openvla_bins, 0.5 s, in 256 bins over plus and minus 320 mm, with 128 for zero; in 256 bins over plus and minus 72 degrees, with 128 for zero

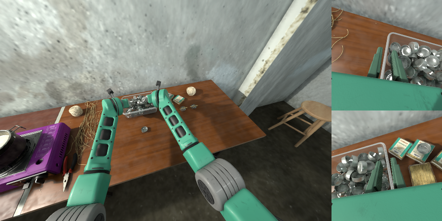R -75 -95 760, -22 -15 96, 96 -20 18, 22. L -287 -49 720, -22 -15 96, 96 -21 18, 22. Base. Head -17 49. Camera 532, 0 -66 -75

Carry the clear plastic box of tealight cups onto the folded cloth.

128 130 132 128 128 128 54 128 130 132 128 128 128 55 128 128 128 128 128
